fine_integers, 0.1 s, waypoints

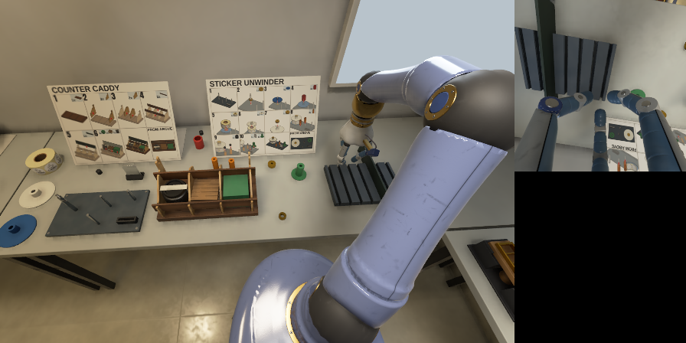R 490 -169 165, -2 -5 -100, 35 93 -6, 24, tips 0 -20 146, 17 10 146, -17 10 146. Base. Camera 14 147 743, 60 -3 -80, -5 -100 0
49047,-16937,16526,-5601,-30777,871,2424,0,-2005,14614,1740,1024,14649,-1739,1012,14647,0,0,0

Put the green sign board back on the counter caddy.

48796,-28031,12320,-1084,-31361,972,2395,0,-2021,14605,1690,973,14643,-1733,1000,14651,12,-3,9
